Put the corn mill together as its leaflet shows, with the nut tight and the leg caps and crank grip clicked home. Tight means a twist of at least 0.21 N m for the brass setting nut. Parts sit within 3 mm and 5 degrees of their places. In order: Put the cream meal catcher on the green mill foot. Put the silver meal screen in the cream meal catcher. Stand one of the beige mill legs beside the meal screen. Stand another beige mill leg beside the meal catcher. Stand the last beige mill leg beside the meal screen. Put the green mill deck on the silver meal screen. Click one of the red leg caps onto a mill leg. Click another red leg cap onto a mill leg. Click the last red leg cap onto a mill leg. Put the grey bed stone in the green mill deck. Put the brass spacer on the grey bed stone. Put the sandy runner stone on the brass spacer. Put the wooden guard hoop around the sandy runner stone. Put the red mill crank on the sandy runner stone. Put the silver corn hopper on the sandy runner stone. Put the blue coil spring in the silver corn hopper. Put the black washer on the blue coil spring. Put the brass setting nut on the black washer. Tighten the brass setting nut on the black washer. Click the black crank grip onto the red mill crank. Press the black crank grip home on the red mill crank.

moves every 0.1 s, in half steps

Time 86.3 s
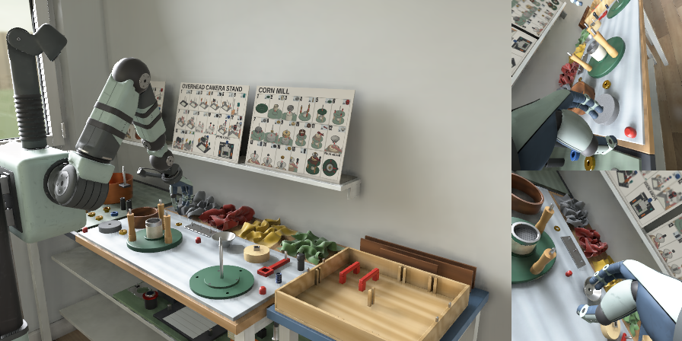C515 R440619588500600500548500588036t513515604i520563605m505564606r492534555e423514526 L334641648501600500400501497040t512487604i520434605m505434605r492466555e258604616

R558496422500516498500t500504500i500498500m500497499
R558496424500516500500t500501500i500499500m500499500
R560494421500518500500t500504500i500498500m500497500
R558492420500518500500t500499500i500499500m501500500
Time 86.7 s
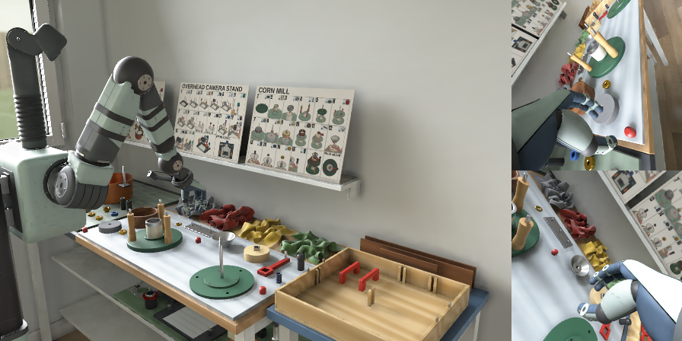C515 R452618572500600500558499581031t513518604i520561605m505561605r492534555e428513513 L334641648501600500400501497040t512487604i520434605m505434605r492466555e258604616

R556492420500518500500t500499500
R556494422500516500500t500499500
R556498424500516500500e503504445
R558498424498518500500t500501500m500499500e474486492
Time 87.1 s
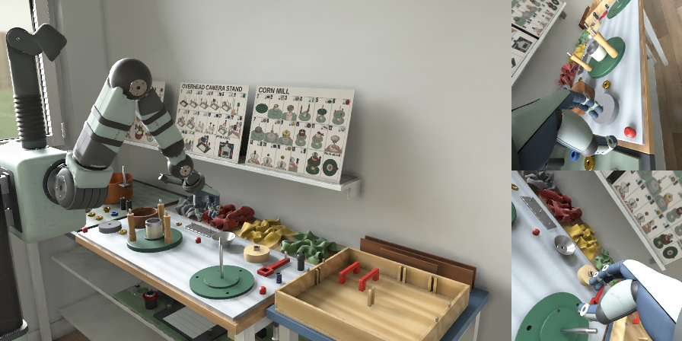C515 R463618556500600501568500574032t513517604i520561605m506562605r492534555e430514498 L334641647501600500400501497040t512487604i520434605m505434605r492466555e258604616

R559498426498518498500t500505500i500497500m499498500e465480522
R555502430500518498500t500501500i500499500m500499500e481490521
R537524451e513504528
R518546473i500501500e532516547
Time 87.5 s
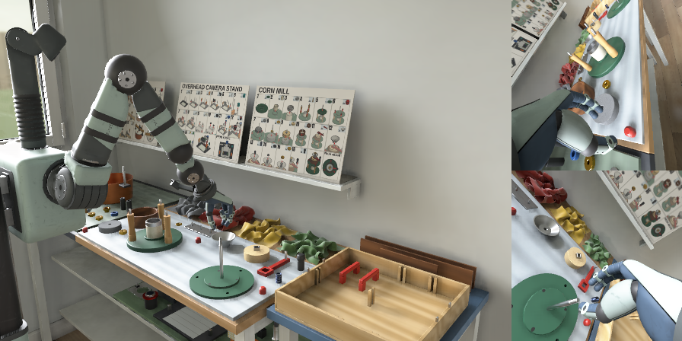C515 R473620545500600500574500567029t513518604i520560605m506560605r492534555e427512502 L334641648501600500400501497040t512487604i520434605m505434605r492466555e258604616

R506548489e535520551
R501538496e528518534
R498518498e516510514
R495506497
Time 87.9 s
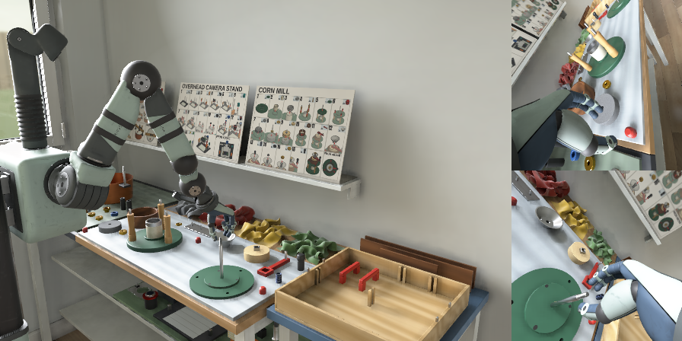C515 R473627544500600500575500567030t512518604i520560605m506560605r492534555e432516509 L334641648500600500400500497040t512487604i520434605m505434605r492466555e258604616

hold
hold
hold
hold
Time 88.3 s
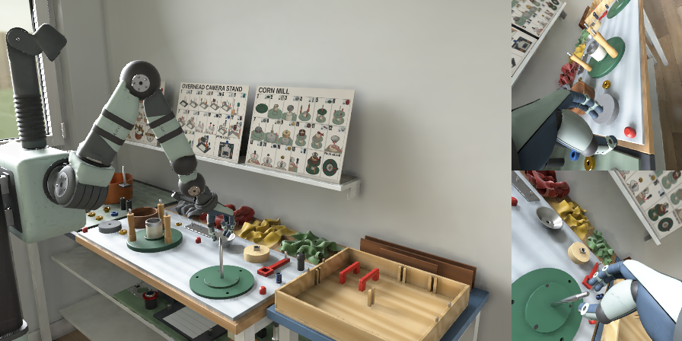C515 R473627544500600500575500567030t512518604i520560605m506560605r492534555e433516509 L334641648500600500400500497040t512487604i520434605m505434605r492466555e258604616

R500502500
R500502500
hold
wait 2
R500504498t500501500i500499500m500499500
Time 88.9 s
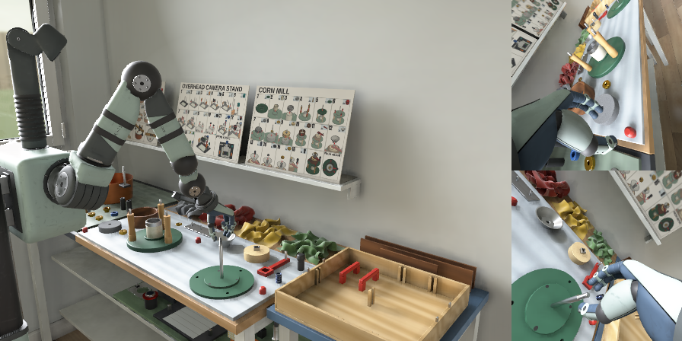C515 R473627545500600500574500567030t512518604i520560605m506560605r492534555e433516509 L334641648500600500400500497040t512487604i520434605m505434605r492466555e258604616

R500510498500502500500t500502500i500498500
R498520498t500504500m499498500
R497526496t501516496i499492498m499493498r500500498
R497528496t500502500i500497500m500498500r500500501
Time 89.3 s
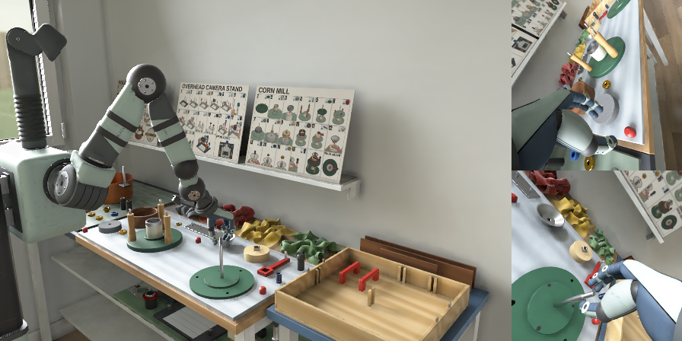C515 R473631545500600500575500566022t513523604i520557605m505558605r492534555e436518511 L334641648501600500400501497040t512487604i520434605m505434605r492466555e258604616

R498526498t500503500i500498500m500499500r500500501
R498522498t501512496i499494498m500494498r500500499
R498516498t500498501i500499501m500498501r500500501
R500508498t501511497i499494499m500494499r500500499
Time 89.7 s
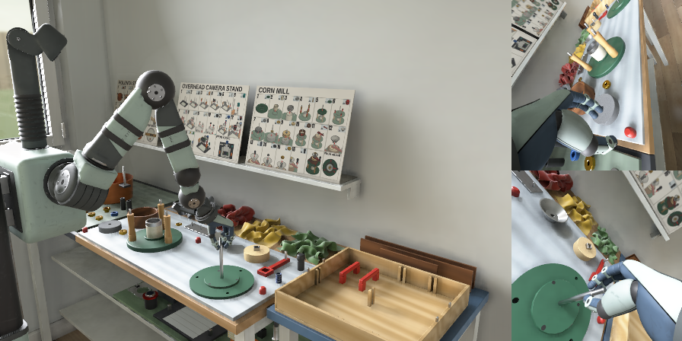C515 R473636544500600500575500566009t513531602i519551604m505552604r492534555e440522512 L334641648500600500400500497040t512487604i520434605m505434605r492466555e258604616

Rt502520491i499490497m500491496r500500498
Rt500494502i501502501m500502501r500500501
Rt499490502r500500501
Rt500497501i500502501m500503502
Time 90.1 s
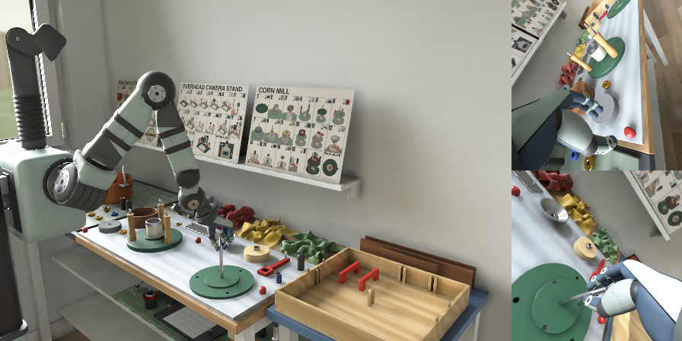C515 R473636544500600500575500566011t513528604i520552605m505552604r492534555e441522512 L334641647501600500400501497040t512487604i520434605m505434605r492466555e258604616

Rt501517494i499491497m500492497r500500498
Rt504531486i498484494m499485493
Rt500497501i500499500m500499501r500500501
Rt500500501i500502501m500502502r500500501
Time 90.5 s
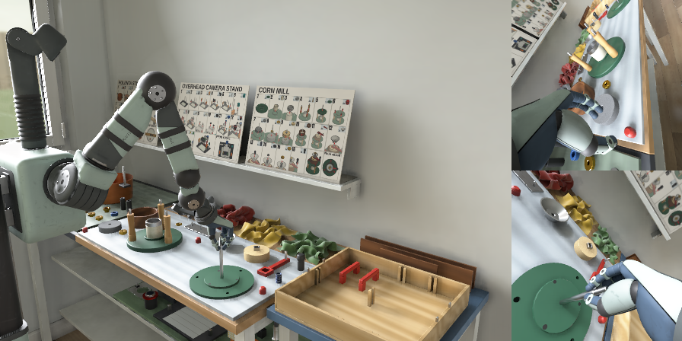C515 R472636544500600500575500566001t513533603i520547604m505547603r492534554e441522512 L334641647501600500400501497040t512487604i520434605m505434605r492466555e258604616

Rt501512495i498495498m500496499r500501500
Rt503527486i498488495m500489494r500500497
Rt504530482i498486493m499487492
Rt504530483i498486494m499487493r500500498
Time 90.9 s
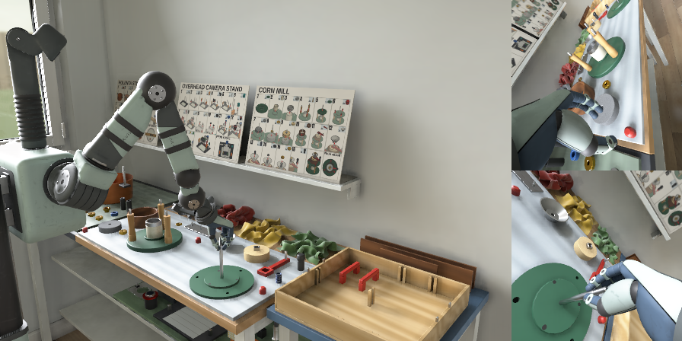C515 R473636544500600500575500566000t514534603i520546604m505546603r492534553e441522512 L334641648500600500400501497040t512487604i520434605m505434605r492466555e258604616

Rr500500498
Rt503517490i497493497m501495498r500500498
Rt503516491i496492497m500495499r500500498
Rr500500498
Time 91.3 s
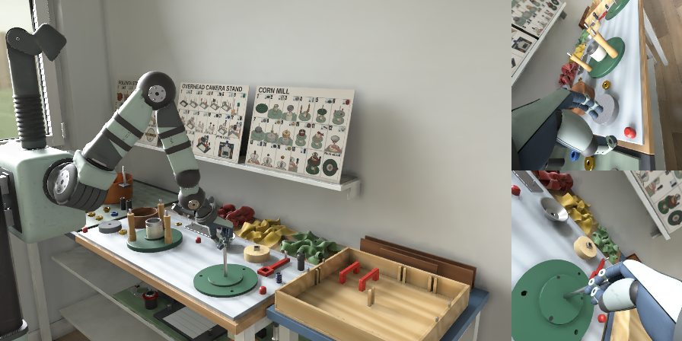C515 R473636544500600500575500566000t513547598i520540602m504534597r492534550e441522512 L334641647500600500400500497040t512487604i520434605m505434605r492466555e258604616

Rt503516491i497491496r500500498
R502498500t504516489i497490495m500498499r500501498
R500496498t504516489
R502494498r500501499
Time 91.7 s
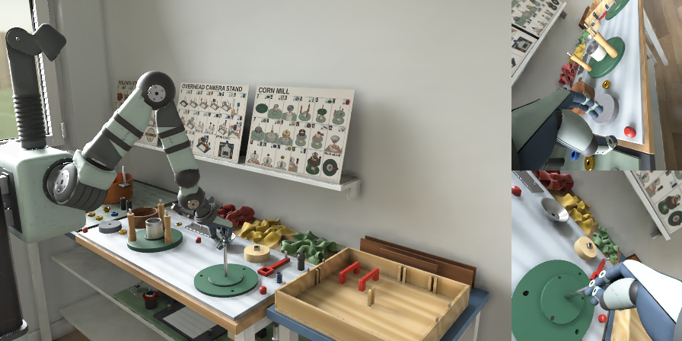C515 R472636544500600500575500566000t512549598i518539602m504534598r492535548e441522512 L334641648500600500400500497040t512487604i520434605m505434605r492466555e258604616

R500490500m500498499r500501499
R500486500
R500500498r500501499
Rt505515490
